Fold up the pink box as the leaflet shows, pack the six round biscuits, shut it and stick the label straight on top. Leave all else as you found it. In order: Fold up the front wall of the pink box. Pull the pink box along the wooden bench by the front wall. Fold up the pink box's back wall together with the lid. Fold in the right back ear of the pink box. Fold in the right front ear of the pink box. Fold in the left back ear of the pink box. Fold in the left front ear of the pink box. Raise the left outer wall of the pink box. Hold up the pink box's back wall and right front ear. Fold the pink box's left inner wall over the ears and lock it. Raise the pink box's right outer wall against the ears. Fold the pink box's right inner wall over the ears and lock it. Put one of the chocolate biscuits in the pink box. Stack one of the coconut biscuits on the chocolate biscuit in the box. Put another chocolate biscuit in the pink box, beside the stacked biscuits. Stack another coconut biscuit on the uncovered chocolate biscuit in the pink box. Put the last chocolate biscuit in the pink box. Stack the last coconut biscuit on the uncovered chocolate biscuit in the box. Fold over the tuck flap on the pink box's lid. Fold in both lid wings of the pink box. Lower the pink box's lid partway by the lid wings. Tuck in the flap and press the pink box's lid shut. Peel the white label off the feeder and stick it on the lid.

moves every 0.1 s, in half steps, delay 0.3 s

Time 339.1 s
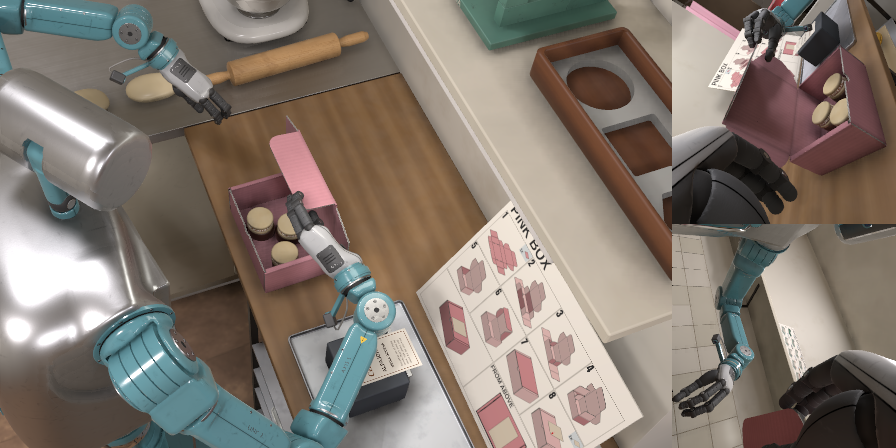C555 R508805469483529594436424512034t516539625i520589626m504587626e502819361 L456816537528595512420517557037t515479624i521428625m504428625e355764544

R513486470497488479500i500505500m501500500
R509492485498492486500i499508500m500502500
hold
Ri500503499
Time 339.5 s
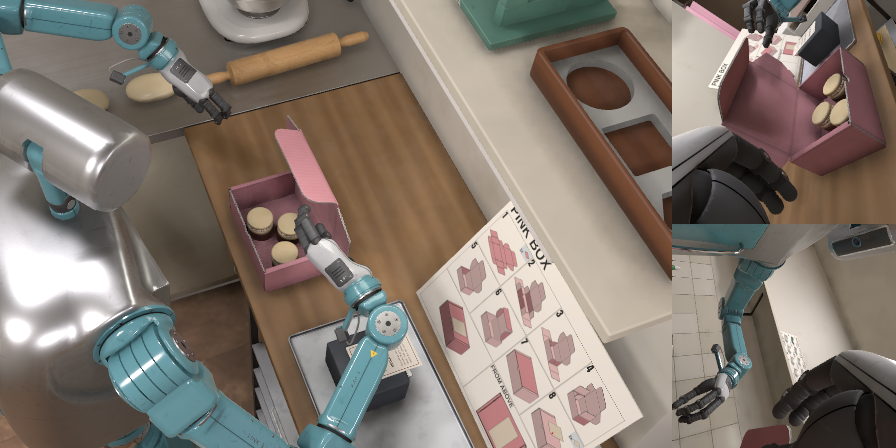C555 R511801461481532593428431509031t516539625i522584626m505585626e505814356 L456816537528595512420517557037t515479624i521428625m504428625e355764544

hold
R500500500t499493501i500488500m500490500
R507494490498494490500t499481500i500487500m500487500
R514488478497488477500
R522484471496484471500t500487499
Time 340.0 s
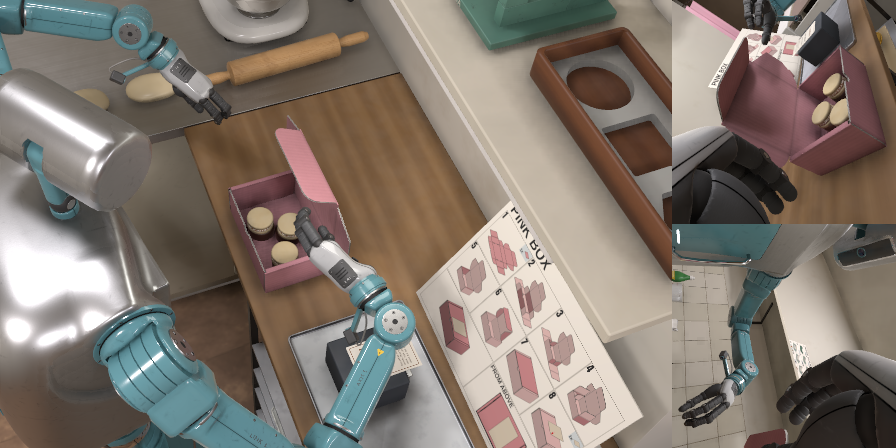C555 R512801460481533593427432509031t515536625i521582626m504583626e506813356 L456816537528595512420517557037t515479624i521428625m504428625e355764544

R525484472497484469500
R528486474497482469500i500499500
R529488476495482469500
R532488477495484469500
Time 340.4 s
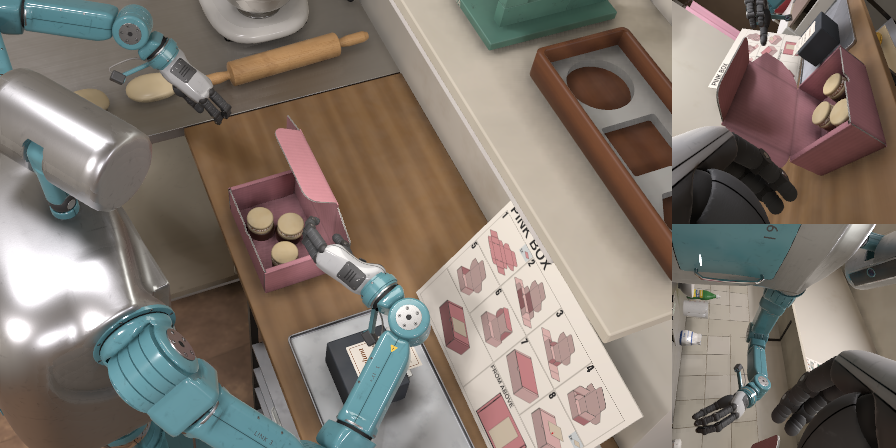C555 R516799455479538590415447503039t515521624i521575625m504575626e512807356 L456816537528595512420517557037t515479624i521428625m504428625e355764544

R532490479495484469500
R534492483495484469500
R538494487495484469500
R539496489495484469500
